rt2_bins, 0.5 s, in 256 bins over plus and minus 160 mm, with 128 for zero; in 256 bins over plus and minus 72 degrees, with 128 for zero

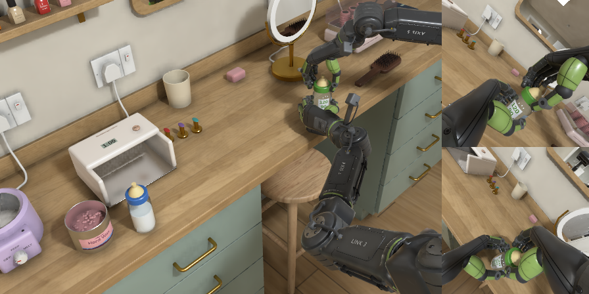R 622 -191 112, -3 -2 -100, 94 35 -3, 45, tips 15 16 124, 21 75 125, 4 76 126, -13 76 122, -28 77 110. L 620 -196 59, 53 -82 -21, -84 -54 0, 43, tips 15 -17 124, 21 -75 125, 5 -75 126, -12 -75 122, -27 -88 110. Camera -47 652 820, 61 -45 -65, -64 -76 -8

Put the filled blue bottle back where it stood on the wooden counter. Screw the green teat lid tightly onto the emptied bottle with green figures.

0 130 128 128 127 128 98 151 128 128 128 128 123 128 128 129 128 128 123 128 128 123 128 128 128 128 128 128 128 181 128 128 128 128 128 128 128 128 128 128 128 128 128 128 128
